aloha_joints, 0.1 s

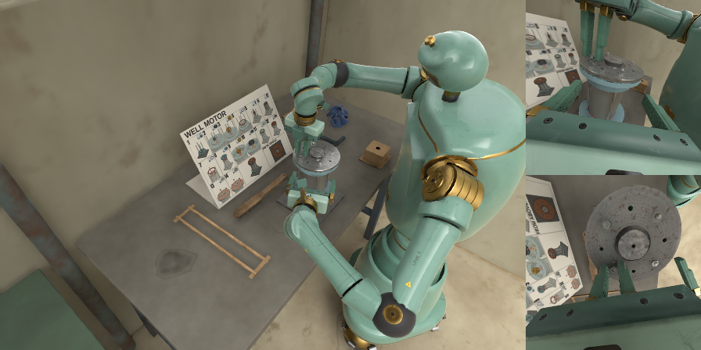R joints 101 3 -75 86 -140 134 144, 459 39 239, 0 0 -100, -93 36 0, 17. L joints 36 58 -37 116 153 -61 122, 407 119 199, -3 -99 -14, -100 3 0, 108. Torso joints 279. Base. Camera 374 871 952, 18 -69 -70, -97 -24 -1
[0.629, 1.013, -0.638, 2.032, 2.663, -1.068, 2.122, 0.98, 1.759, 0.059, -1.303, 1.503, -2.439, 2.336, 2.518, 0.16, 0.279, 0.000, 0.000, 0.000]

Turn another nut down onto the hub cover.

[0.629, 1.013, -0.638, 2.032, 2.663, -1.068, 2.121, 0.98, 1.785, 0.063, -1.335, 1.497, -2.380, 2.288, 2.307, 0.16, 0.279, 0.000, 0.000, 0.000]
